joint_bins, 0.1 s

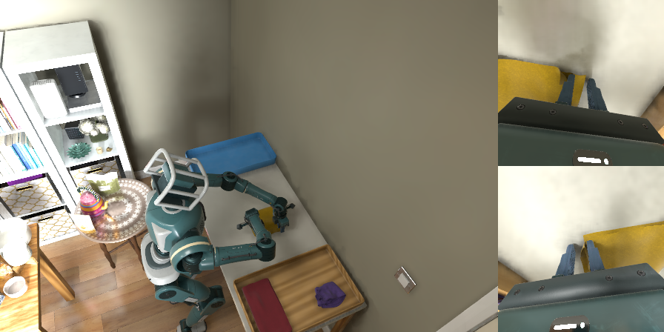R joints 88 13 -115 95 -109 68 -93, 451 -27 779, 22 -6 -97, -3 100 -7, 24. L joints 74 -4 -90 39 -99 71 46, 587 -26 779, 8 -12 -99, 3 -99 12, 24. Torso joints 355. Base. Camera -37 -936 2451, 27 62 -73, 93 -36 4

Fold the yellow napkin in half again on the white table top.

129 128 129 129 129 129 128 55 129 130 128 131 128 129 129 56 128 128 128 128
